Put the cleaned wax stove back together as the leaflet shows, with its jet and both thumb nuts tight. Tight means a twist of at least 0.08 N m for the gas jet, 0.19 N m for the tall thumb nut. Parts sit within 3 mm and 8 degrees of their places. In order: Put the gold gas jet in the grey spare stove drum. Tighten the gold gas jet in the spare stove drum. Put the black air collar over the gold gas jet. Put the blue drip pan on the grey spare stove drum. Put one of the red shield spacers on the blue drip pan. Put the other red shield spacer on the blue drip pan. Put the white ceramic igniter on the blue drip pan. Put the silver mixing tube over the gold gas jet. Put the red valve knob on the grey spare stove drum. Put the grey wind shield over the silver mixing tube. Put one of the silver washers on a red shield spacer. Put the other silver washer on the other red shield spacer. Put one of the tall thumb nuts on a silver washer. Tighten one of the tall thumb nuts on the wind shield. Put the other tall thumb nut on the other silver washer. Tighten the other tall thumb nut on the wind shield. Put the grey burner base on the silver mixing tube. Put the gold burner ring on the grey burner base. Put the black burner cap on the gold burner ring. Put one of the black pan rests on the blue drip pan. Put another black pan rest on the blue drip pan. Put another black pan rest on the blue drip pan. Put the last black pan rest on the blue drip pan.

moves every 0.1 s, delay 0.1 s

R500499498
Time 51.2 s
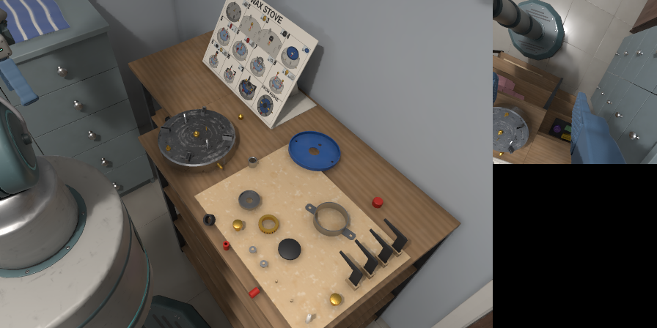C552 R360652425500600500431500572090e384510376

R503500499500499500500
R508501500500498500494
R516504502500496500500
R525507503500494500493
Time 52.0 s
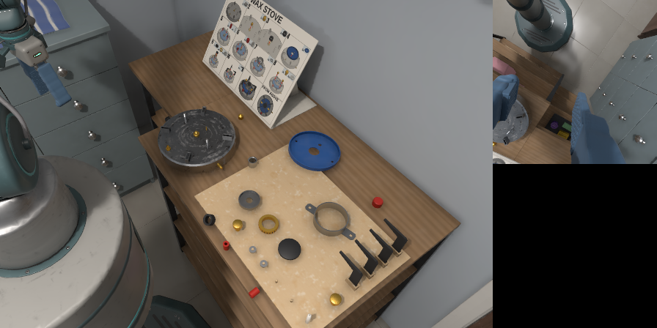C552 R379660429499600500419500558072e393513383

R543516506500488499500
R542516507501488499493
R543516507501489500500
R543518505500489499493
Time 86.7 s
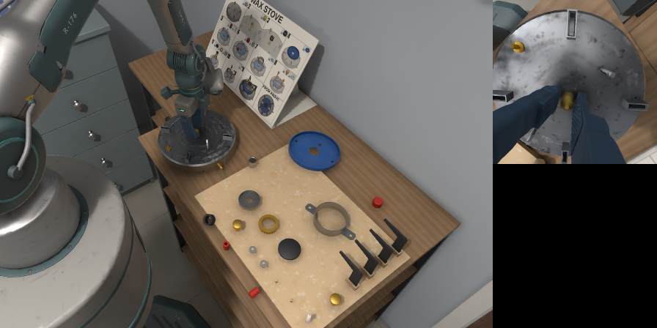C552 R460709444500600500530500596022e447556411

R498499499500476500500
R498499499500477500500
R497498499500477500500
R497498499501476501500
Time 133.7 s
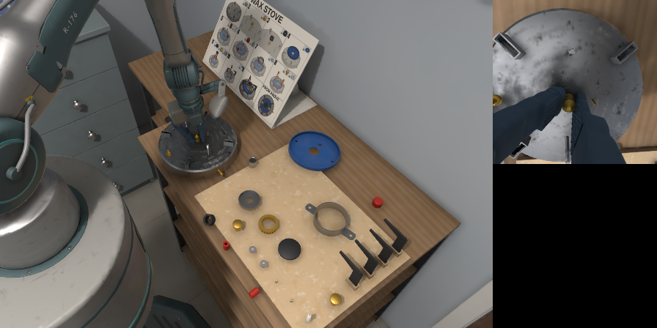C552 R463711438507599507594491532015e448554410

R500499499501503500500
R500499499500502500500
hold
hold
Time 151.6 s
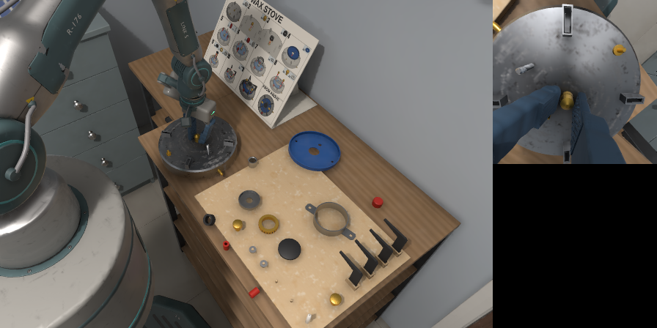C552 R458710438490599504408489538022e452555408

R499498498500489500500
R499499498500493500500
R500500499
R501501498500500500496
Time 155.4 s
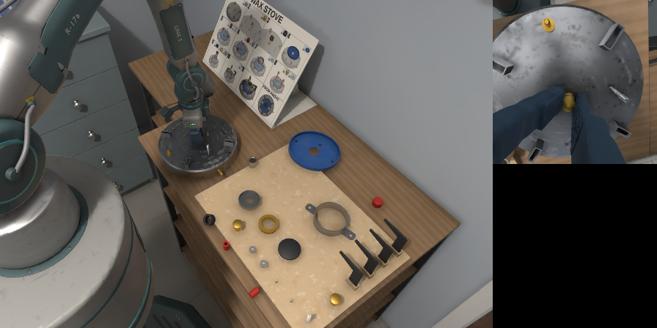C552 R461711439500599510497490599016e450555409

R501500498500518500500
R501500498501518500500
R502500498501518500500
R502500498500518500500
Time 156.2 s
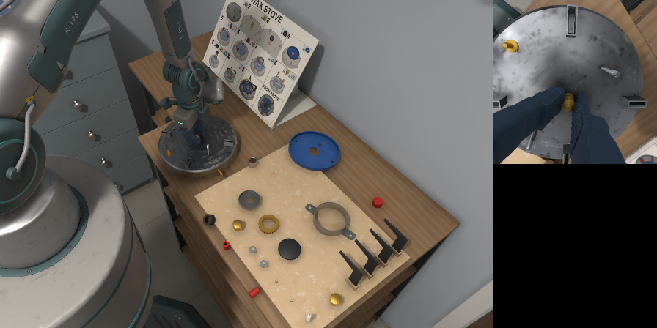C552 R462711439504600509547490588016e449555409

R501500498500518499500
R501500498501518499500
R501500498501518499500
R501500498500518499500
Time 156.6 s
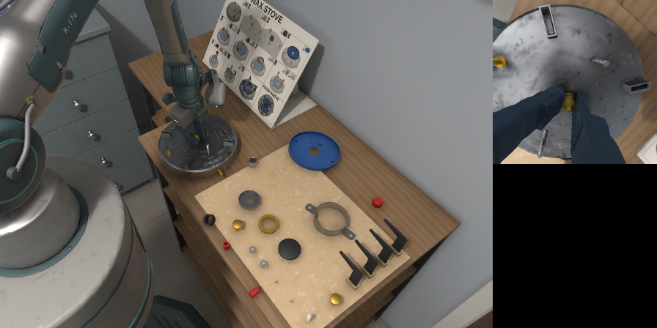C552 R462711438507600507567490573016e448555410

R501500498500518499500
R500500498501518500500
R500500498501517500500
R501500498500513500500
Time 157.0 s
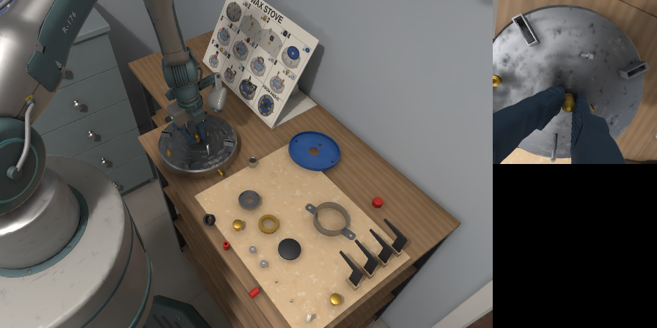C552 R463711438508600505584490554016e447555410

R500500498500509499500
hold
R500500499501502500500
hold
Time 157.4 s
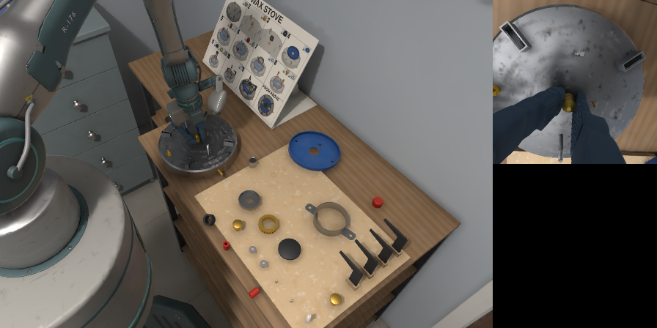C552 R463711438509599505588490547016e447555410

hold
R500500499500500499515
R500500499500500499507
hold
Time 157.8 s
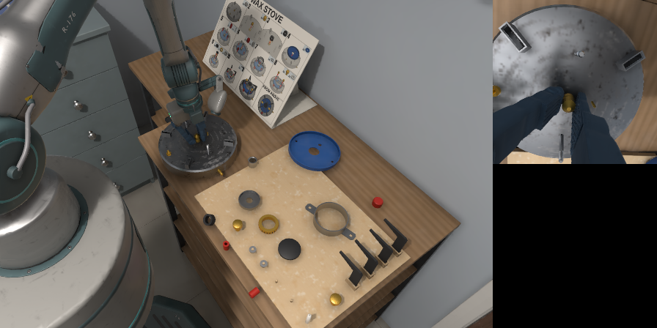C552 R463711438509599504588490546030e447555410

hold
hold
hold
hold
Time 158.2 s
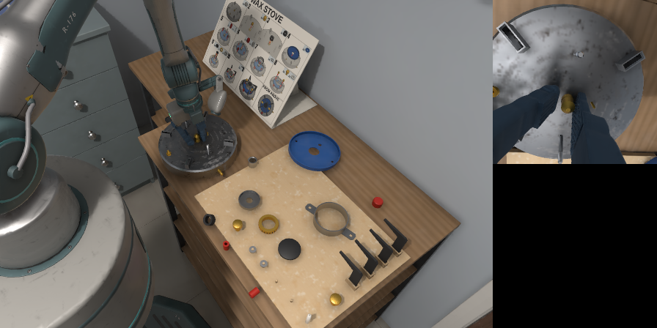C552 R463711438510599504588489546023e447555411

R500498498
R500497498
R500494498
R500490498
R500485498500499501500
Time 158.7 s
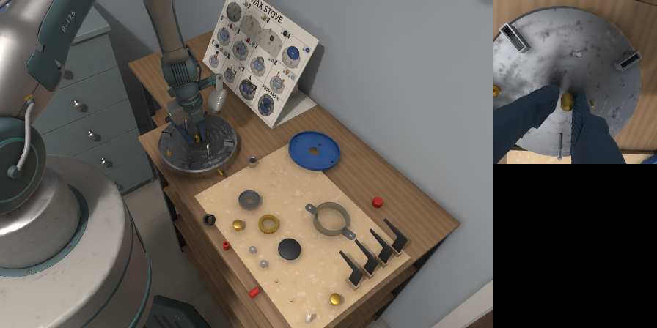C552 R463709438510599505588489546023e447553410

R500481497499497502500
R500478498498494503500
R498478498498491504512
R500480496498487504500
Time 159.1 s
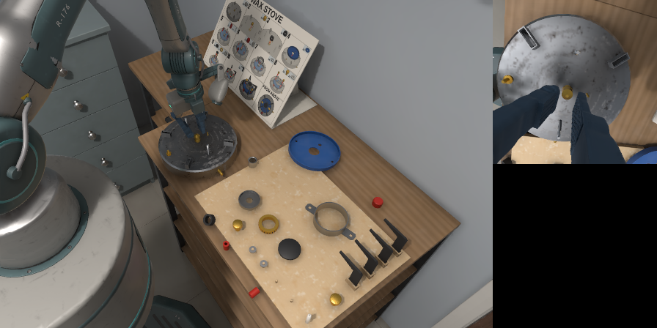C552 R463700438505600503584494554023e447546406

R502484493499486503500
R502491494500491502500
hold
hold
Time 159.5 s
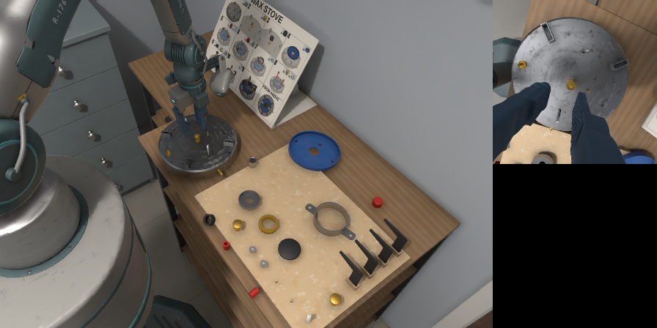C552 R464696436502600503576497565035e448543403

hold
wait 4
R501498499
hold
hold
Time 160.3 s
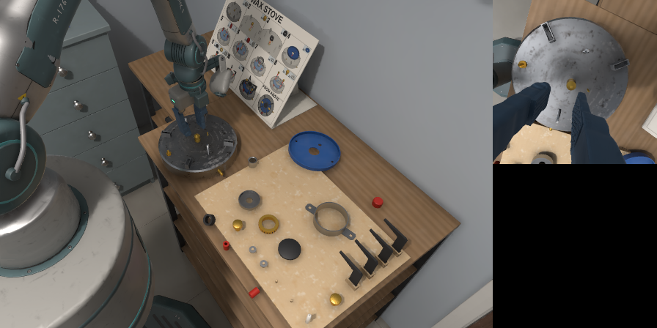C552 R464696436502600503576497565035e448543403

R500499498
hold
R500499497500498500500
R503497492501493499500
R507496485502487498500
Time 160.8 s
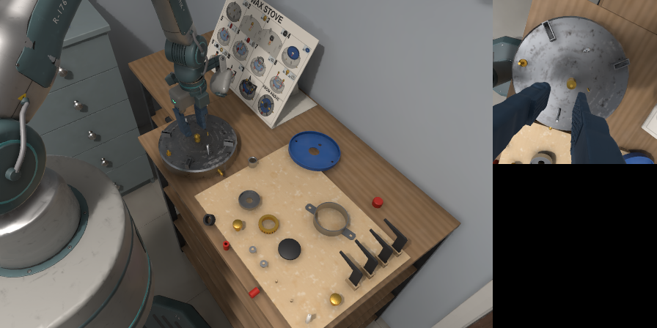C552 R464696435502600503573496568035e449542403

R508497481504484498500
R508500479504483497500
R508501479504483496500
R508501478504484495500
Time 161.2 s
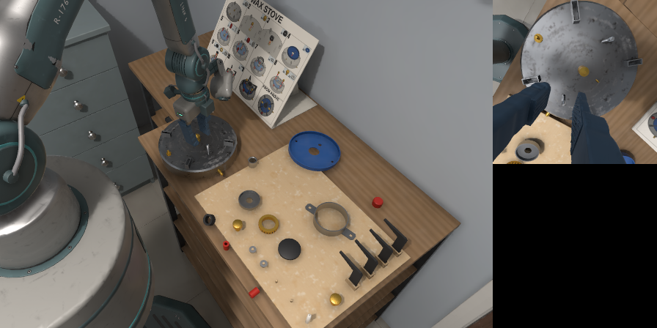C552 R468696427505599509554489584035e453540399

R508501477504484495500
R508501475503484494500
R507501475503484493500
R505501476503484493500
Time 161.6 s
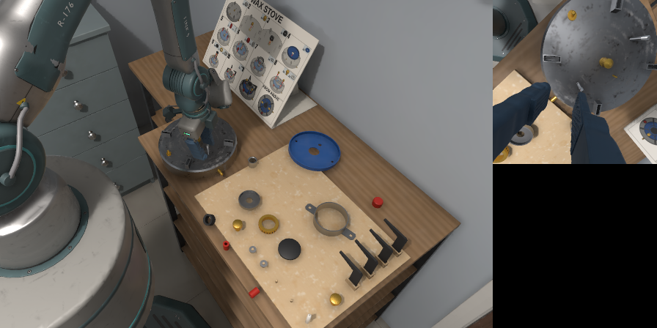C552 R471697417511598517531481593035e458539396

R504502476502485493500
R504503476502485493500
R504504476501485492500
R503504476501485492500
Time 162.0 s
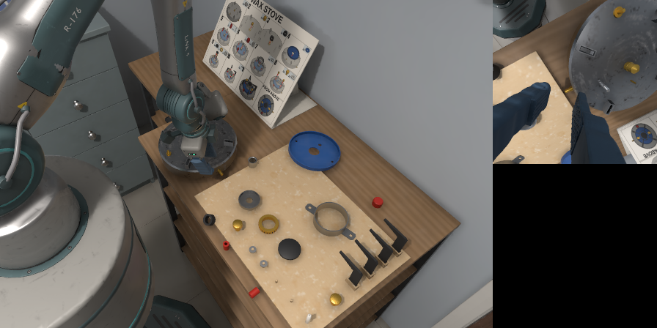C552 R473699407516596523506476597035e464542394

R501504477500485491500
R501504478500485491500
R501505478500485491500
R500506477499485490500
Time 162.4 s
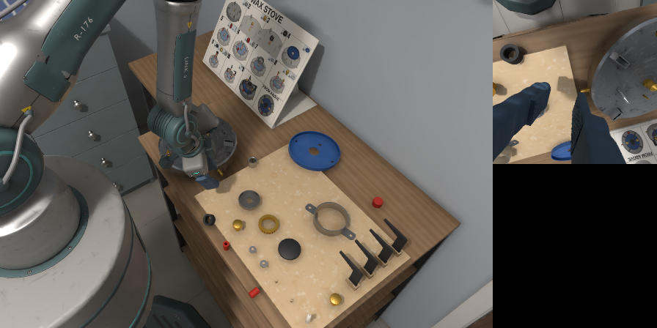C552 R474701398523593528480476595035e470547392

R500506478499486490500
R500506478499486490500
R500506478498486490500
R499506479497487490500
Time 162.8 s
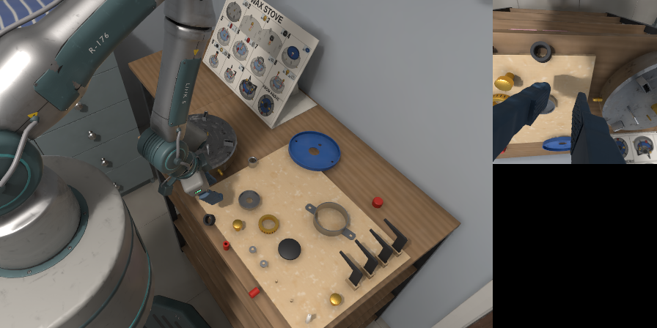C552 R474704388530590532457483589035e478557391

R498507481497488490500
R496509483498490491500
R494511485499493494500
R493513487499495496500
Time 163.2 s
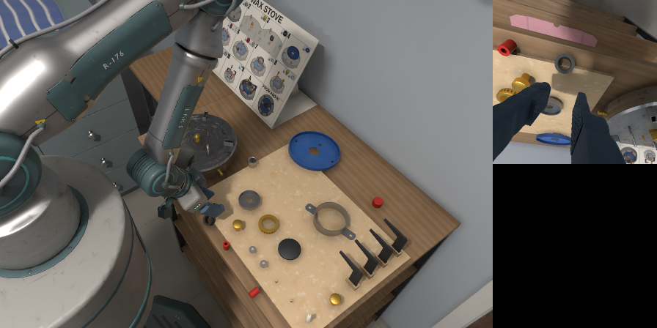C552 R473708381536587534442492581035e483570391

R493513490
R494512493
R495509495
R497506497500500499500
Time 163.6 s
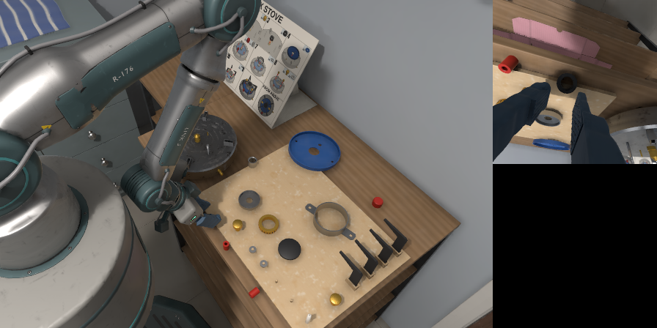C552 R471713378537586534440494580035e485579391

R498502498
R499500499
hold
hold
hold
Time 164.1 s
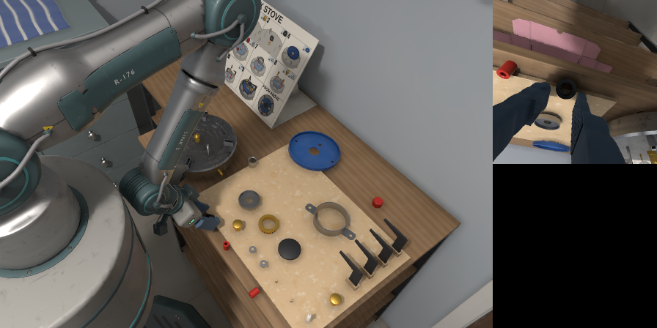C552 R471714378537586534440494580035e485581392

hold
R499499500
hold
R499499500
R499499500
hold
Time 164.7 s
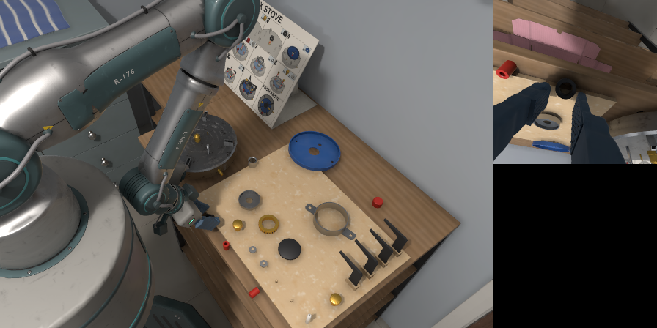C552 R470714378537586534440494580035e485581392

hold
R499500500
R499501500
R500503499
R500505499
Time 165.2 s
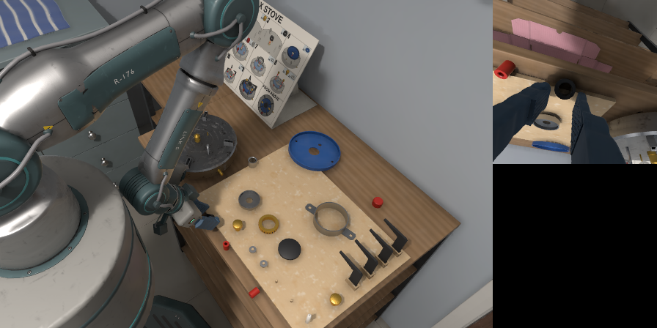C552 R470715378537586534440494580035e485582392

R500506499
R500506500
R501506501
R501506501
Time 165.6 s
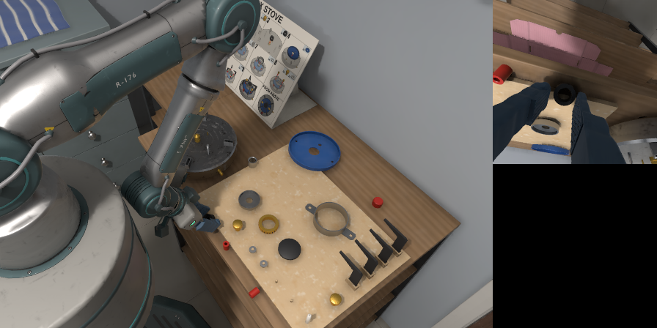C552 R471718378537586534440494580035e485585392

R501504500
R501503500
hold
R500501500
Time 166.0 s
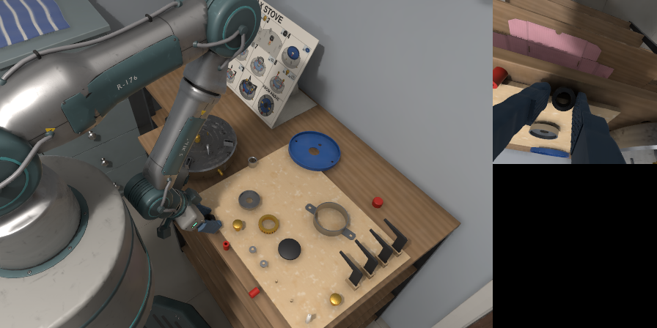C552 R471720378537586534440494580035e485586392

hold
hold
R500502500500500501497
hold
hold
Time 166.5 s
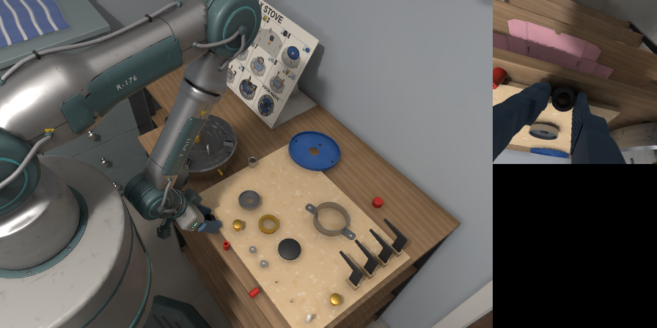C552 R471720378537586535440494580031e486586392

R500503500500500500497
hold
R500503500500500500496
hold
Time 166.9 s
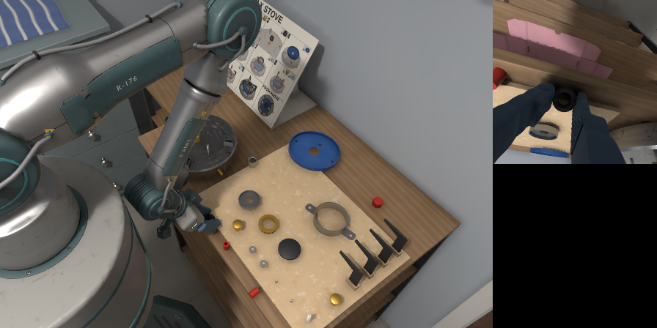C552 R471720378537586535440494580029e486586392

R500502501500500500496
hold
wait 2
R500500500
R499498500
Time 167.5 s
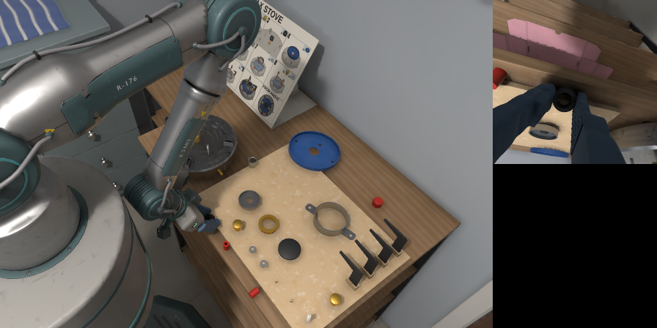C552 R471720378537586535440494580029e486586392

R499494500
R499489499
R499486499
R500483500
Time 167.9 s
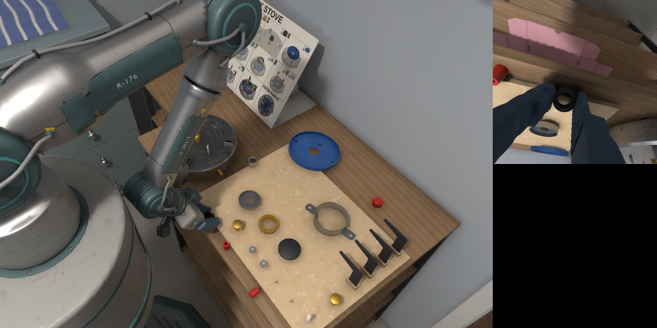C552 R471717379537586535440494580029e485582392

R501480502499499500500
R503478507497498502500
R504478513496497503500
R504478519493496505500
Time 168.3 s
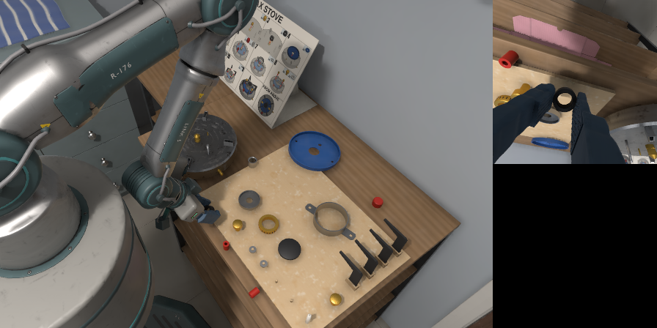C552 R472709381535588533439495579029e482567391

R504478525491495506500
R503479531490494507500
R502480534490493508500
R501483535490493509500
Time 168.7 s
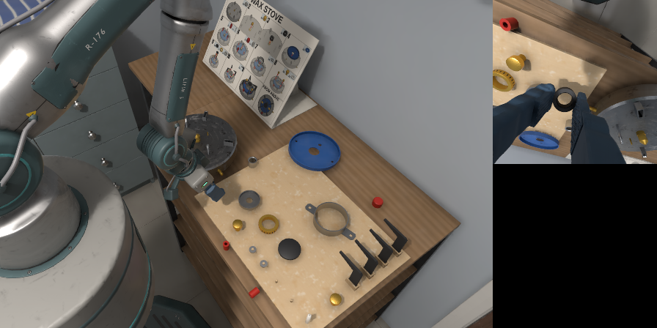C552 R474700393525594524433499574029e469545392

R499486536490493509500
R496488537491493509500
R494490537492493509500
R492493533493493508500
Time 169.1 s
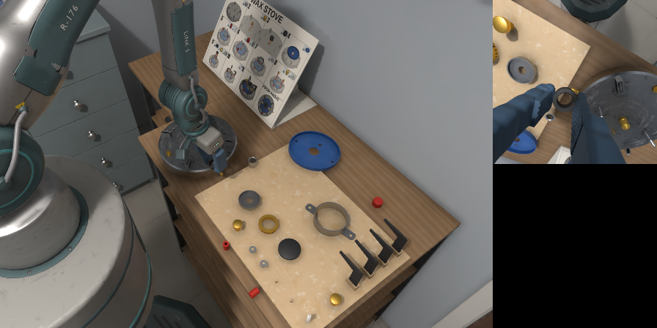C552 R473695409510599511426500567029e459536393

R492495528493494507500
R489497529493494507500
R484498532493494508500
R480501533493493509500
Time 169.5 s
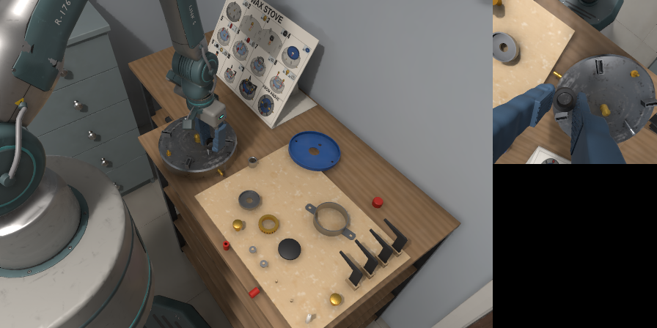C552 R469694422499600500420499560029e454539398

R479503532493493509500
R481505528494494508500
R484506522496495507500
R487508515497496505500
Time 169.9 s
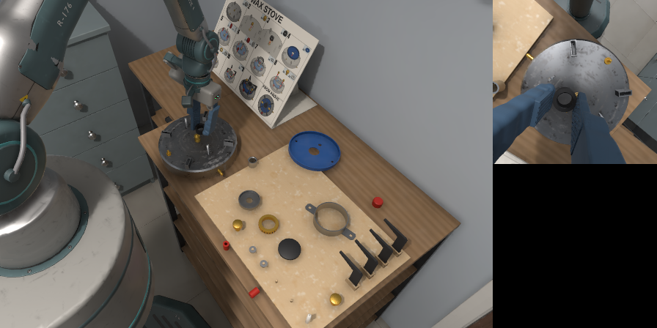C552 R460696436487599489415495552029e450547405

R493511508499497503500
R497513503500499502500
R499513500
R500510499
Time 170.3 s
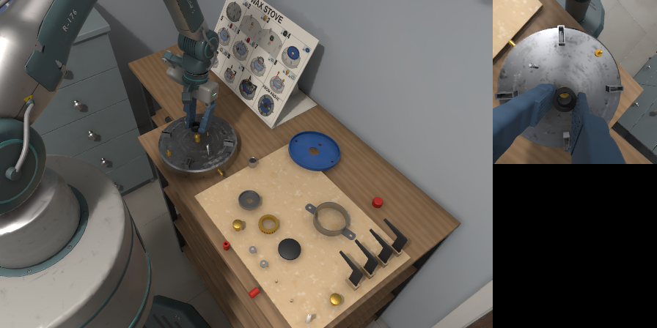C552 R458701439483598486413492549029e450554408

R500506499
R500502499
hold
R500499498
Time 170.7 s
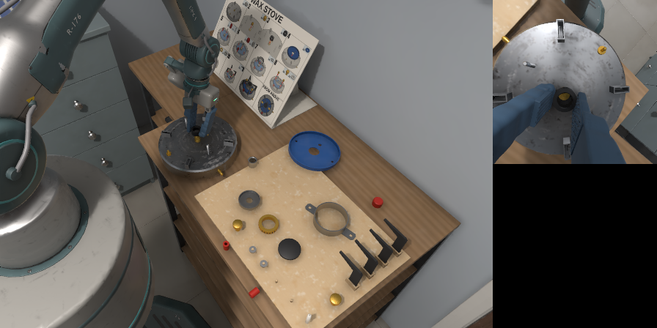C552 R458704439483598487413492549029e451556409

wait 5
R501498498
hold
hold
hold
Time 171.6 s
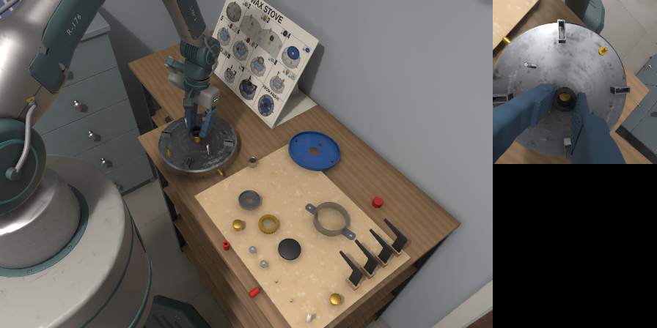C552 R458704439483598487413492549029e451555409

R499499499
R499500499
R499501498501500499500
R500502498
R500502498
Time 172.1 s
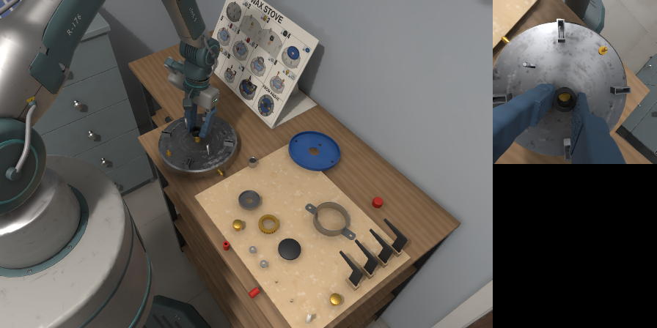C552 R458705439484598487413492549029e451556409

R500503498
R500504499501500500500
R500504499
R500504499
